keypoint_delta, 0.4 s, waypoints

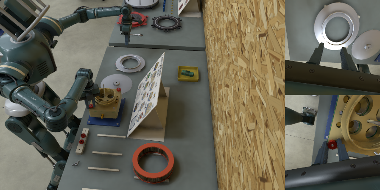R -286 1087 1080, 0 100 0, 93 0 36, 23. L -111 1047 1624, -2 98 -17, -10 -18 -98, 43. Base. Camera 2019, -1 68 73, 100 1 0

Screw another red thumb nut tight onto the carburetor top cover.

R500499500485500498515500502 L500500500 B500500500
